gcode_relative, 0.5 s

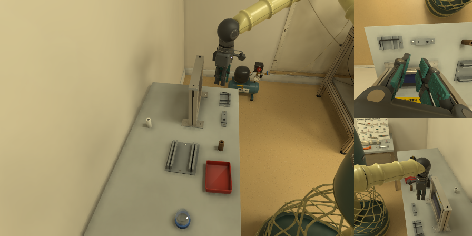R 660 -341 208, 0 0 -100, 15 99 0, 24. Base. Camera 530 510 799, 28 -65 -71, -93 -36 -3

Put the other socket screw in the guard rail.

G91 G1 X-53.9 Y42.1 Z-96.2 A-0.2 B-0.2 C40.7 S23.7
